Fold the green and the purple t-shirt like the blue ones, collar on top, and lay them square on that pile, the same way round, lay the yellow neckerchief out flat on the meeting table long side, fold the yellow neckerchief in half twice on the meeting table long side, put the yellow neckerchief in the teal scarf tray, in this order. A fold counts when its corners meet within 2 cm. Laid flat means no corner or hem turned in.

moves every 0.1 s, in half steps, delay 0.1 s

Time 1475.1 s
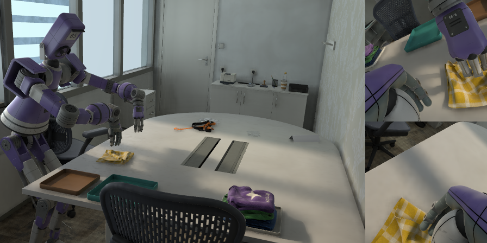C515 R406672760497598478514522597025t515526624i521566625m504566625r487566622e366614686 L436656789500600500478500598034t515478624i521429626m504428625r487428622e380606863

R519522528506490499500i500501500 L510502507
R514528525506492499500t500498501 L510504507500502500500
R512534521506492499500 L508504506500502500500
R508530513506492499500 L505504503500502500500
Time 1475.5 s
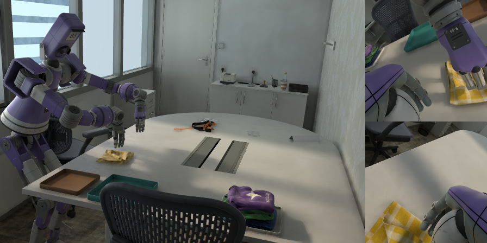C515 R411677767498599484506516598023t515528624i521566625m504566625r487566622e367617693 L439656791500600500481500598034t515478624i521429626m504428625r487428622e381606862

R504520508 L503504502500502500500
R502512504501498498500
hold
hold
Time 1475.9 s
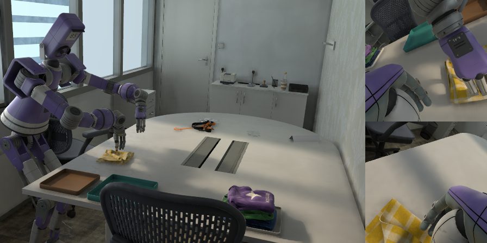C515 R412681769500599486503514599023t515528624i521566625m504565625r487566622e367619697 L439657791500600500482500598034t515478624i521429626m504428625r487428622e381606861

hold
R500504500
R498508499
R497510500
R497512500
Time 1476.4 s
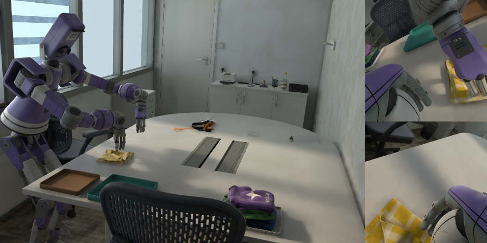C515 R412682769500599486503514599023t515528624i521566625m504565625r487566622e367619697 L439657791500600500482500598034t515478624i521429626m504428625r487428622e381606861

R496514502
R497514500
R497510500
R497506500
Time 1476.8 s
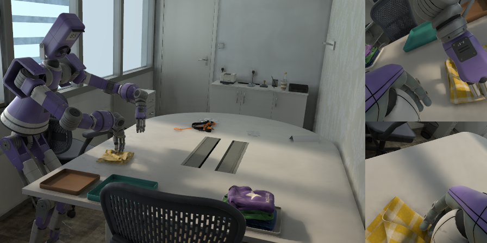C515 R411685769500599486503514599023t515528624i521566625m504565625r487566622e366621697 L439657791500600500482500598034t515478624i521429626m504428625r487428622e381606861

hold
R500502500
hold
hold
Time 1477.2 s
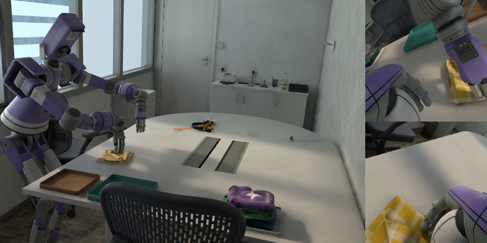C515 R411686769500599486503514599023t515528624i521566625m504565625r487566622e366621698 L439657791500600500482500598034t515478624i521429626m504428625r487428622e381606861

R501500496513500499500
R501500491523500499500
R501502488524500500500
R500502490523500499500
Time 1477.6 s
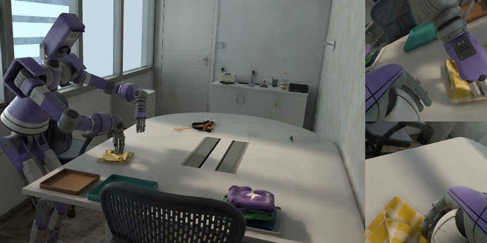C515 R411686769500600492503508600023t515528624i521566625m504565625r487566622e363623695 L439657791500600500482500598034t515478624i521429626m504428625r487428622e381606861

R500502493514500500500
hold
R500502500500500500500
hold
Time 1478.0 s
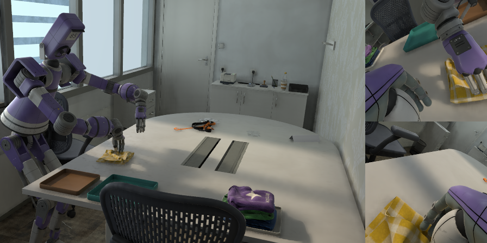C515 R411686767500600505503495600023t515528624i521566625m504565625r487566622e360626692 L439657791500600500482500598034t515478624i521429626m504428625r487428622e381606861

Rt500503500i500498500m500497500r500497500
Ri500499500m500499500r500494500
R500498497t500507498i500497499m500498499
Rt500501500i500499500m501500500r500499500
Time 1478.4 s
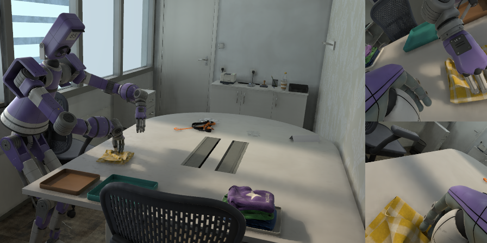C515 R411686767500600505503495600018t515531624i521565625m504564625r487562622e360626692 L439657791500600500482500598034t515478624i521429626m504428625r487428622e381606861

R498500499t500503499i500498500m500499500r500498500
Rt501507498i500496499m500497499
Rt500499500i500499500m500499500r500501500
Rt500499500r500499500
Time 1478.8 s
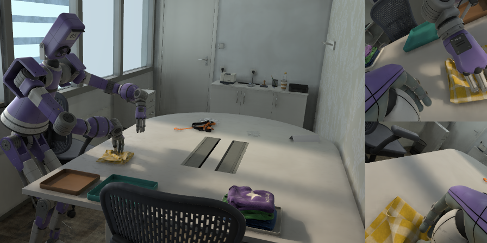C515 R411686767500600505503495600010t516537623i521561624m504562624r487560622e360626692 L439657791500600500482500598034t515478624i521429626m504428625r487428622e381606861

Rt500503500i500498500m500499500
Rt501510497i500495498m500498499
R501500498i500495498m500497499r500498500
Rt500506498i500496499
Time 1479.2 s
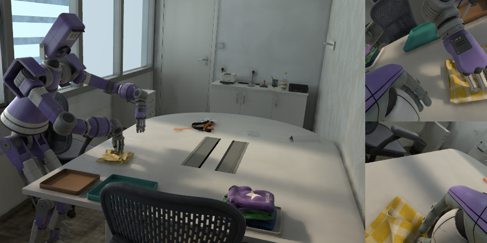C515 R411686767500600505503495600003t516541622i521558624m504560624r487559622e360626692 L439657791500600500482500598034t515478624i521429626m504428625r487428622e381606861

Ri500498500
Rm500499500
Ri500498500m500499500r500499500
Rt500502500m500499500r500498500
Ri500497499m500499500
R500500497t500503499m500499500
Ri500496499m500498500r500499500
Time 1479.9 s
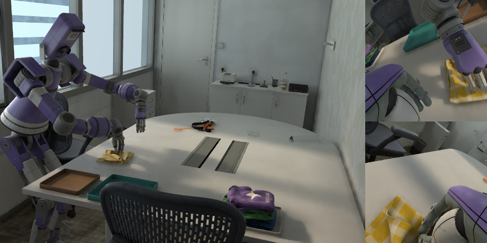C515 R411686767500600505503495600000t516544621i521557624m504558624r487556622e360626692 L439657791500600500482500598034t515478624i521429626m504428625r487428622e381606861

hold
Rt501503499
Ri499497499r500499500
hold
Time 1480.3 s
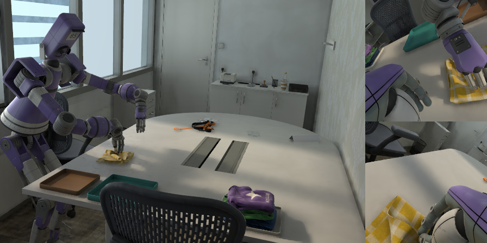C515 R411686766500600505503495600000t515545621i521555624m504556624r487554622e360626691 L439657791500600500482500598034t515478624i521429626m504428625r487428622e381606861

Rt501503500m500499500
hold
Ri500497499r500499500
R498496499t501504499i500496499m500499500
R500494497500502500500r500498500
R498490496500506500500i500495499m500499500e502492487
R498488496500506500500m500499500
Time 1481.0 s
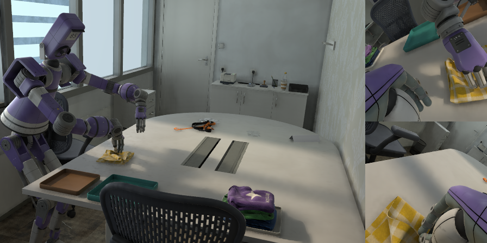C515 R410686766500600505503495600000t515546622i521555624m504555624r487553622e360625691 L439657791500600500482500598034t515478624i521429626m504428625r487428622e381606861

R496488495500506500500t501504498
R496486495500506500500t500496503i500498501m500498501r500495500
R498488496500504500500t500497503i500497501m500497501
R498492496500504500500t500499502i500495500m500496501
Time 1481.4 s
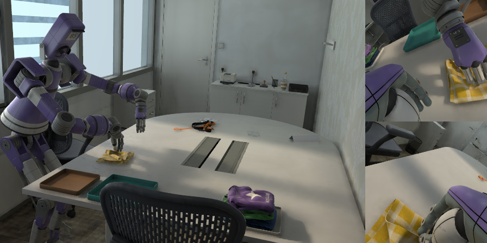C515 R410683765501600505508495600000t515545622i521555625m504554625r487551622e359624687 L439657791500600500482500598034t515478624i521429626m504428625r487428622e381606861

R498496499t501504500i500493498m500495500
Ri500493498m500494500
Rt501505498i499495499m500498499
Rt501511496i498493498m500497498
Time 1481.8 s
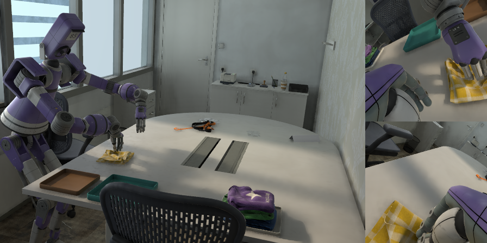C515 R409682765501600505510495599000t514542625i522552626m504550626r487547622e359624686 L439657791500600500482500598034t515478624i521429626m504428625r487428622e381606861

Rt500501499i499499499m500501499r500504500
Rt501503499i500498499
Rt502506498i500496498m501499499
Rt502511496i499493497m501497498
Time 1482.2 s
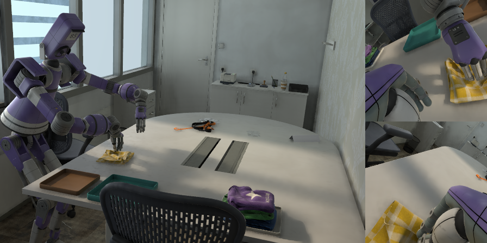C515 R409682765501600505510495599000t514542625i521552626m504550626r487550622e359624686 L439657791500600500482500598034t515478624i521429626m504428625r487428622e381606861

Rt502512496i499493497
Rt502513495i499492497
Ri499491497m500497498
Rt502510497i499493498m500498499r500501500
Rt501498499i500503499m500506500r500508500
Rt501485500i500513500m500515500r500514500
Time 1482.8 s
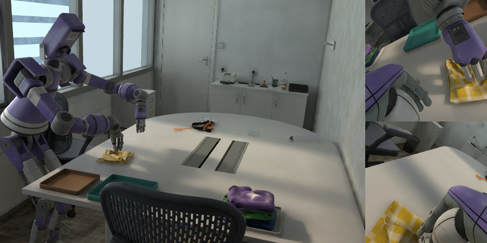C515 R409682765501600505510495599000t514544624i521552626m504550625r487551622e359624686 L439657791500600500482500598034t515478624i521429626m504428625r487428622e381606861

Rt501481500i500516500r501511499
Ri500513500m500512500r500510500
Rr500506500
hold
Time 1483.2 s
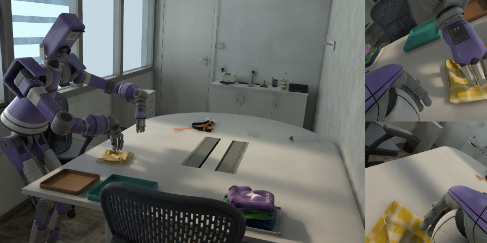C515 R409682765501600505510495599021t515529624i521565626m504564625r488564621e359624686 L439657791500600500482500598034t515478624i521429626m504428625r487428622e381606861

hold
hold
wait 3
R503502502500498500500
R507504505500494500500
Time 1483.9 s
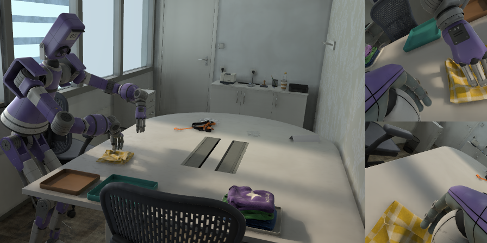C515 R409682765501600505510495599030t515525624i521569625m504569625r487569621e359624686 L439657791500600500482500598034t515478624i521429626m504428625r487428622e381606861

R508506506500492500500
R505508506500490500500
R502512504
R502514501
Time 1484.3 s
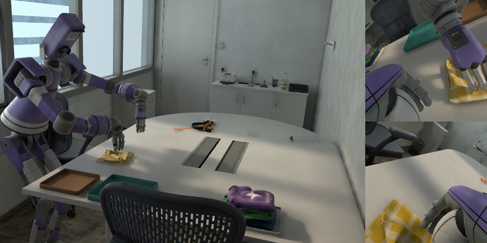C515 R411683766500600505503495600030t515525624i521569625m504569625r487569621e360624690 L439657791500600500482500598034t515478624i521429626m504428625r487428622e381606861

R502514501
R500514500
R500514500500498500500
R500510500
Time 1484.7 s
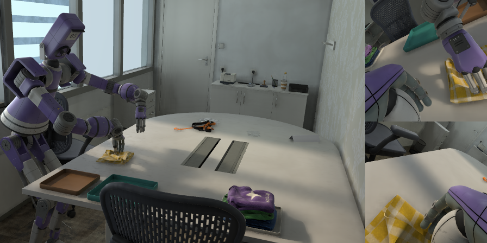C515 R411686766500600505503495600030t515525624i521569625m504569625r487569621e360625691 L439657791500600500482500598034t515478624i521429626m504428625r487428622e381606861

R502504501
hold
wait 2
R500502500t500504500i500496500m500496500r500497500
R499502502i500497500m500499500r500495500
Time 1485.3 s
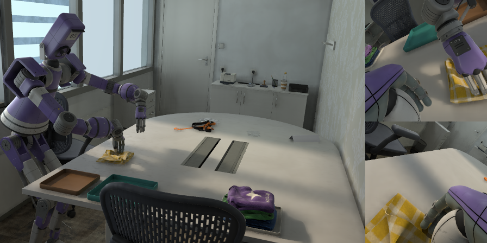C515 R411687766500600505502495600030t515525624i521569625m504569625r487569621e360625692 L439657791500600500482500598034t515478624i521429626m504428625r487428622e381606861

Rt501509499i500495499m500498500r500495500
Rt501512497i500493498m500497499r500495500
Rm500496499
Rt500506498i500495499r500497500
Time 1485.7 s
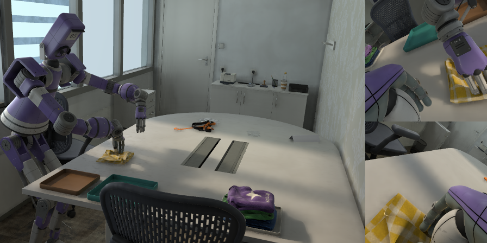C515 R411688767500600505503495600015t516534623i521563624m504566625r487563621e360626692 L439657791500600500482500598034t515478624i521429626m504428625r487428622e381606861

Rt499491503i500505502m500501501r500504500
Rt499492503i500504502m500500501r500501500
R500500503m500501501r500497500
Rt500505499i500496499m500499500r500495500
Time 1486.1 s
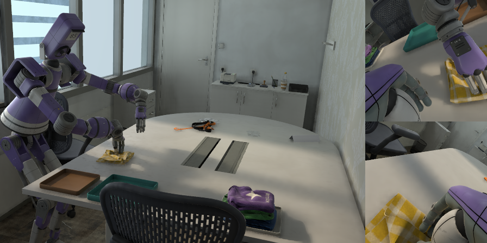C515 R411688767500600505503495600014t515534623i521562625m504564625r487563621e360626692 L439657791500600500482500598034t515478624i521429626m504428625r487428622e381606861

Rt501511497i500493498m500497499r500496500
Rt501512497i500493498m500496499
hold
Rt499491503i500504502m500500501r500504500
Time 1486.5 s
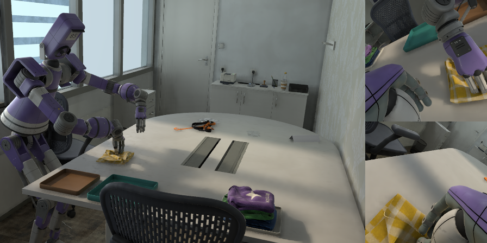C515 R411688767500600505503495600004t516541622i521557624m504562624r487558622e360626692 L439657791500600500482500598034t515478624i521429626m504428625r487428622e381606861

Rt499494502i500503501r500499500
Rt500501500i500499500m500499500r500497500
R500500503t501510497i500494498m500497499
R499500504t500499501i500499501m500497500r500501500
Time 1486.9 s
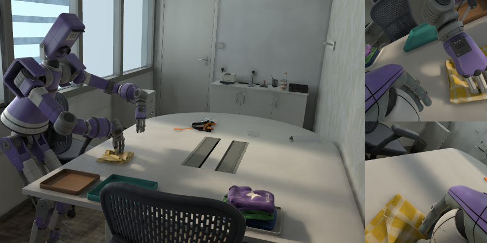C515 R411688767500600505503495600008t515537623i521559625m504561625r487558622e360626692 L439657791500600500482500598034t515478624i521429626m504428625r487428622e381606861

Rt500498501i500502501m499500500r500499500
Rt500503499i500499499m500499499r500498500
Rt499497501i500501500m500499500r500501500
Ri500501501m500499501
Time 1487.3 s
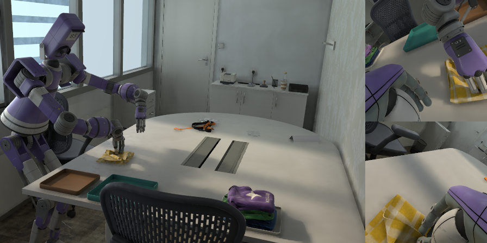C515 R411688768500600505503495600002t516541623i521557624m504559624r487556622e360626693 L439657791500600500482500598034t515478624i521429626m504428625r487428622e381606861

hold
hold
R500500503t500505500i500495500m500495500r500495500
Ri500494500
Rt500505500i500494500m500495500r500495500
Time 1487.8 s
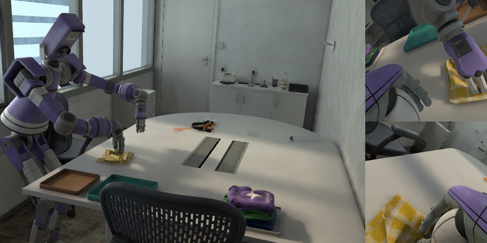C515 R411688768500600505503495600005t515537624i521557626m504557625r487557622e361626693 L439657791500600500482500598034t515478624i521429626m504428625r487428622e381606861

Rt500505500i500494499m500495500r500494500
Rt500506500i500493498m500495500
Rm500495500r500495500
Rt501505498i499495498m500499499
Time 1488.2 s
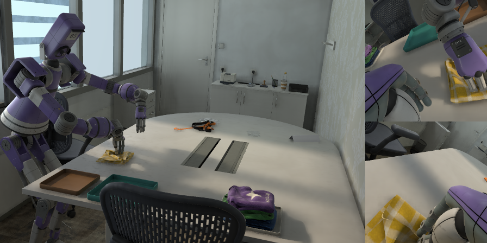C515 R411688768500600505503495600000t514540626i522553626m504550626r487550622e361626693 L439657791500600500482500598034t515478624i521429626m504428625r487428622e381606861

Rt502511496i499491497m501496498
Rt502518495i498488496m501495498
R500498500500502500500t503519494m500494498
R498494499i498488495
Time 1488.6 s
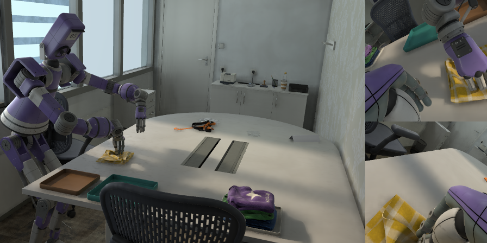C515 R411688768500600505503495600000t514541625i522552626m504549625r487547622e361626693 L439657791500600500482500598034t515478624i521429626m504428625r487428622e381606861

R498490496500504500500
R496486495500504500500
R496486495500504500500
R496488495500504500500m502494497
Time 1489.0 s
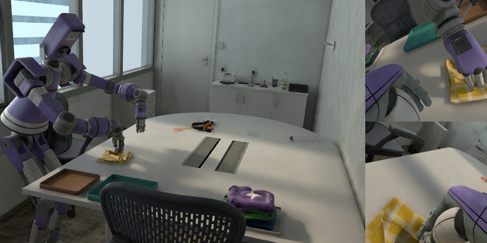C515 R411686767500600505505495600000t512544625i520549625m503549626r487547622e360625691 L439657791500600500482500598034t515478624i521429626m504428625r487428622e381606861

R497488493500506500500
R496488495
R498490496500502500500t502502500i501499500m500500499r500502500
R500494497500502500500t502500499i501501500m500501499r500504500
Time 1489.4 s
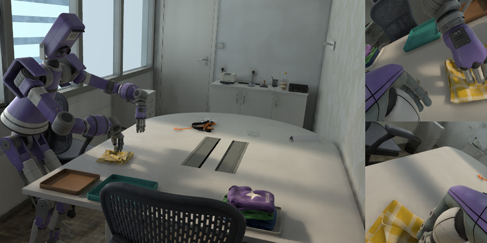C515 R410683766501600505508495600000t513544625i520549625m504549626r487547622e359625688 L439657791500600500482500598034t515478624i521429626m504428625r487428622e381606861

R500496500m500501499
hold
R500500500t502505498i500500499m500499499
Rt502507498i500500499
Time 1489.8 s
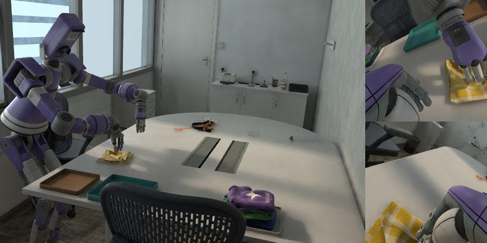C515 R410682766501600505509495599000t513541625i521548625m504550625r487551622e359624688 L439657791500600500482500598034t515478624i521429626m504428625r487428622e381606861

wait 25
Rt503504499i500502500m500501500r500502500
Rt502491501i501515503m500513502r499514502
Rt502470501i501535503m499531502r499528502
Rt502460500i500543500m500539500r499535500
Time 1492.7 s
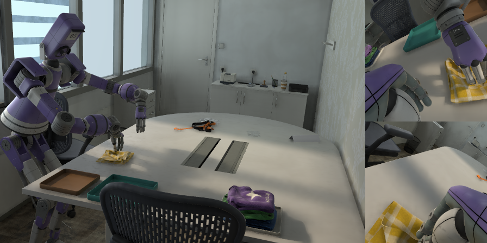C515 R410682766501600505509495599005t514536625i522555627m504559627r486560623e359624688 L439657791500600500482500598034t515478624i521429626m504428625r487428622e381606861

Rr502524499
Ri499516496m501514498r502513498
Rr501508498
Rr500505499
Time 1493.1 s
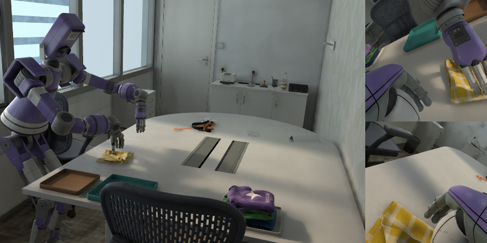C515 R410682766501600505509495599078t515501625i521593626m504593626r488591622e359624688 L439657791500600500482500598034t515478624i521429626m504428625r487428622e381606861

hold
hold
R497496500494500501500
R496490499484500501500
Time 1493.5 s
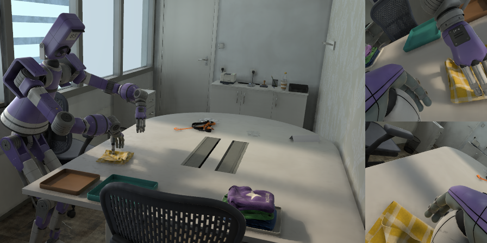C515 R410682766500600504509496599079t515500625i521594625m504594625r488594622e359624688 L439657791500600500482500598034t515478624i521429626m504428625r487428622e381606861

R491486499477500501500
R487486501472498502500e528468512
R490488500469498502500e532468520
R491490499469498502500e530472526
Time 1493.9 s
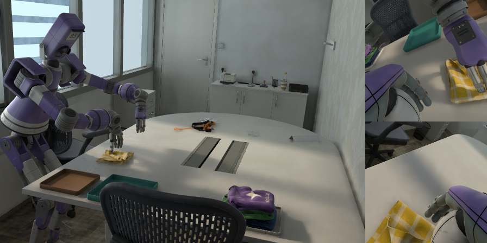C515 R407679765499599486508514599080t515500625i521594625m504594625r488595622e363620689 L439657791500600500482500598034t515478624i521429626m504428625r487428622e381606861

R492496501470498504500
R494498501470498504500
R496500499472498502500
R496502499476498500500
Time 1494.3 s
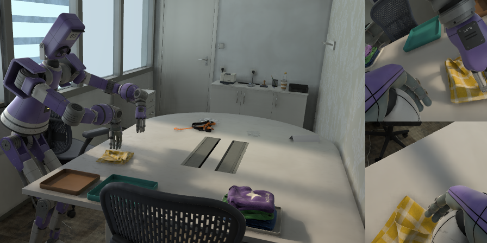C515 R406678764497593464507536593080t515500625i521594625m504594625r488594622e369614696 L439657791500600500482500598034t515478624i521429626m504428625r487428622e381606861

R496510499483498500500
R495518497492500501500
R497520498497500500500
R498518499497500500500
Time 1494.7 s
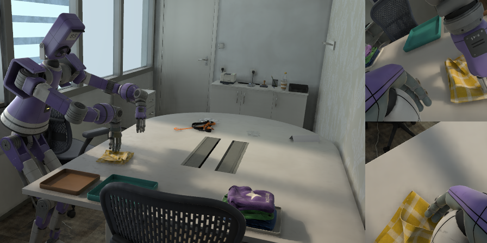C515 R405681763497589454506546589080t515500625i521594625m504594625r488595622e372613701 L439657791500600500482500598034t515478624i521429626m504428625r487428622e381606861

R500510500
hold
hold
R500500497
R500498493
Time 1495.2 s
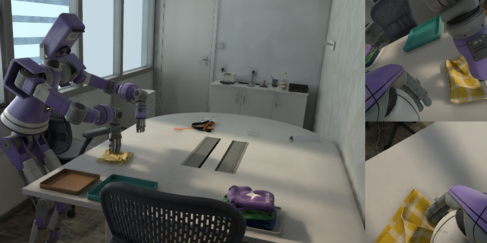C515 R405682763497588453506547588080t515500625i521594625m504594625r488595622e371614702 L439657791500600500482500598034t515478624i521429626m504428625r487428622e381606861

R500498490
R499498487
R499498487
R500498486
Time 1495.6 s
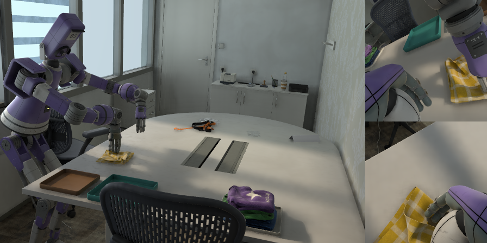C515 R405682761497588453506547588080t515500625i521594625m504594625r488595622e371614700 L439657791500600500482500598034t515478624i521429626m504428625r487428622e381606861

R499498484
R499498484
R499498484500502500500
R499500487
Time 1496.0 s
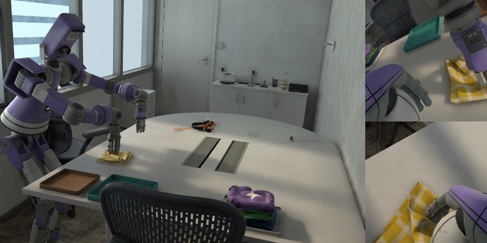C515 R404682758497588453506547588080t515500625i521594625m504594625r488595622e370614697 L439657791500600500482500598034t515478624i521429626m504428625r487428622e381606861

R498500489500502500500
R499500492
R499502494
hold
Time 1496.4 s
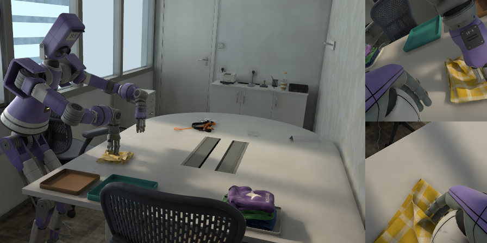C515 R404682755496588453507547588080t515500625i521594625m504594625r488595622e369614695 L439657791500600500482500598034t515478624i521429626m504428625r487428622e381606861

R500500500
hold
hold
R500500497500504500500
R497502493500506500500
